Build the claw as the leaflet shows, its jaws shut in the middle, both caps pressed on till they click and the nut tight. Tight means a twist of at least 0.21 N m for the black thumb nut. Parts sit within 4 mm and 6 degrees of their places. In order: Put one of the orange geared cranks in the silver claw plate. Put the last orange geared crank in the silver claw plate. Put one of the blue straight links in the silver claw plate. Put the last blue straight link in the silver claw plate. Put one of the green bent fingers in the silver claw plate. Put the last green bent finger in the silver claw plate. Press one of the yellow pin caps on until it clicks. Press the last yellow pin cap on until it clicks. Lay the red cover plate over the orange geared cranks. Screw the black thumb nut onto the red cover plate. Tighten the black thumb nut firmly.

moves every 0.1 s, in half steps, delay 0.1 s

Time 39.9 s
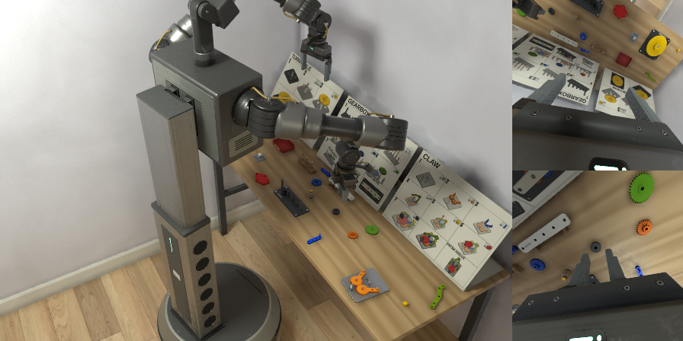C540 R582843620500600500530500405031e603737576 L559753693500600500435500576110e495661698

R489500614500396500497e476490615
R488500616503394499500e470488614
R489500614503396499500e462486611
R490500612500396500500e456496602
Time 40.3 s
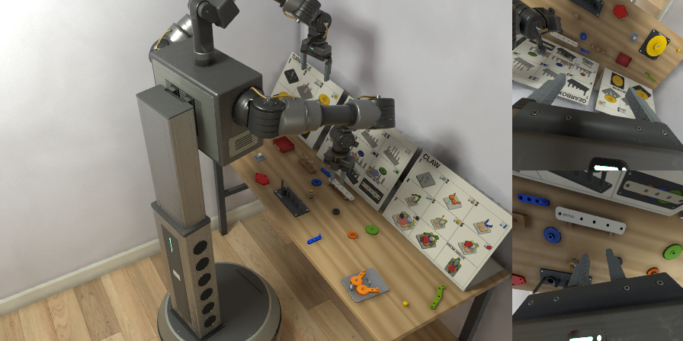C540 R580843643500600500587500450031e599735600 L559753693500600500435500576110e495661698

R490508612500398500500e449510598
R487520610500400500500
R490532593503414499500
R494542572503432499500
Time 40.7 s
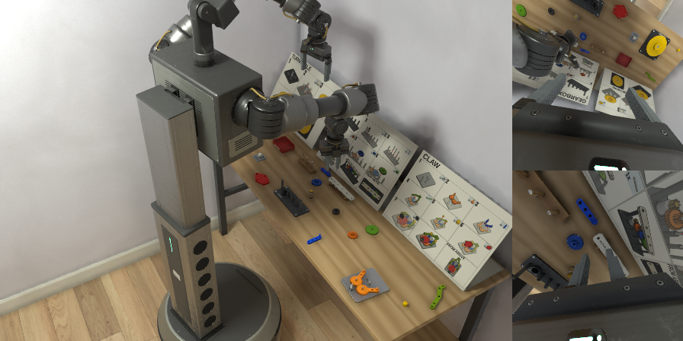C540 R578845663500600499599501511031e588736621 L559753693500600500435500576110e495661698

R496548543501456498500e455546537
R499542521500478500500e468546517
R501530506500492500500
R502518501
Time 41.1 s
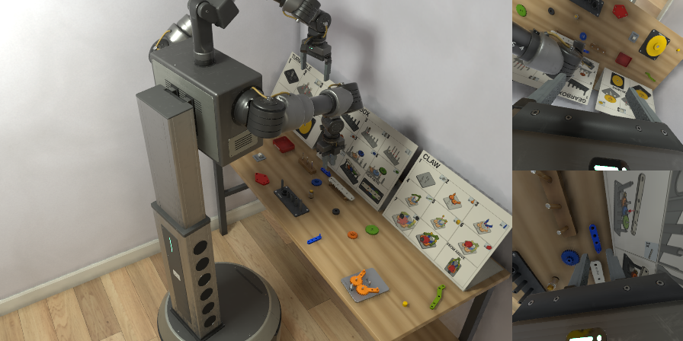C540 R577853677500600499586500551031e578743631 L558753693500600500435500576110e495660698

hold
R498502499
hold
hold
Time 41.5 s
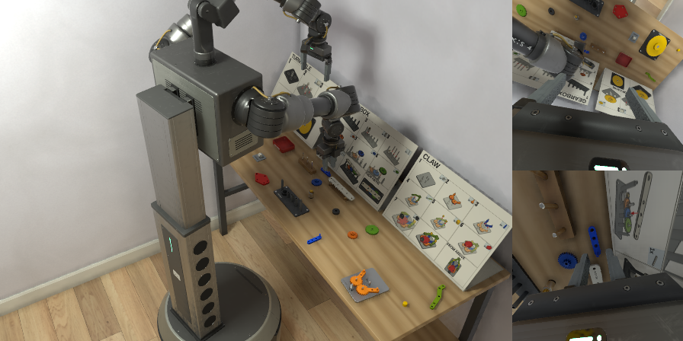C540 R577856677500600500585500553031e577745631 L559753693500600500435500576110e495660698

hold
R499510497
R498520499
R497532498
R497536498
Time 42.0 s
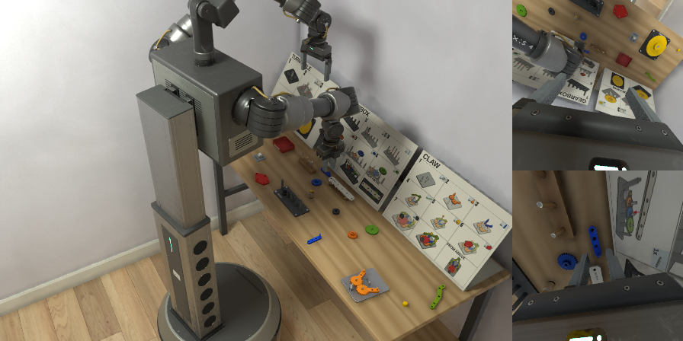C540 R577857677500600500585500553031e577747631 L559753693500600500435500576110e495660698

R498532499e489534495
R500522500e493530493
R501512498e496516495
hold
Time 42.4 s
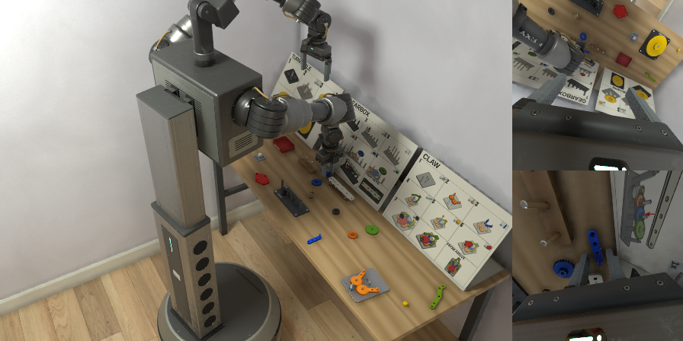C540 R576864677500600500585500553031e574753631 L559753693500600500435500576110e495661698

hold
R500500500500502500469
R500500500
hold
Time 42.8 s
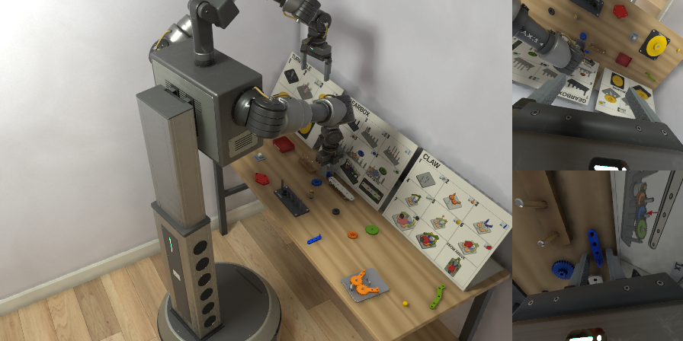C540 R577865676500600500585500552031e574753631 L559753693500600500435500576110e495661698

hold
hold
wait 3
R500492500
R500480500
